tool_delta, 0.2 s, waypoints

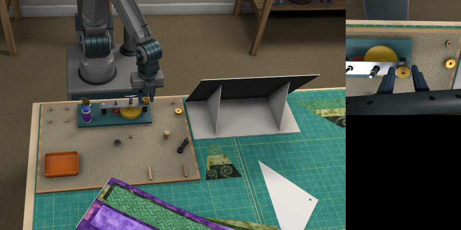R 2 1130 1086, 0 100 0, 97 0 26, 32. Base. Camera 1223, 7 74 67, 100 -9 0

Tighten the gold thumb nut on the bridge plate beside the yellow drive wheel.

R500499500500500500483 B500500500
